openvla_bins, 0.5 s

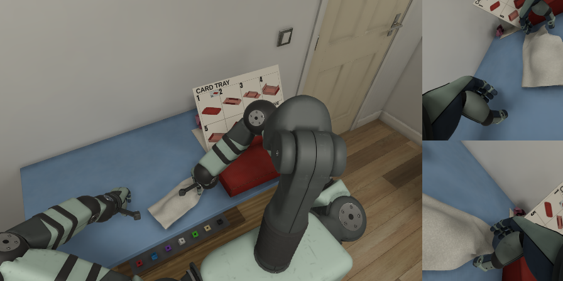R -53 166 1057, -2 67 74, -28 -72 64, 61, tips 13 3 104, 17 77 106, 4 77 105, -11 77 102. L -280 219 928, -1 65 76, 4 76 -65, 35, tips 13 -16 104, 17 -63 105, 3 -64 105, -10 -64 102. Base. Camera 911, 0 -71 -71

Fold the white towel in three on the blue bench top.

128 144 144 127 129 129 191 128 123 128 128 129 128 128 128 128 128 128 128 128 128 128 128 128 128 111 128 128 128 128 128 128 128 128 128 128 128 128 128 128 128
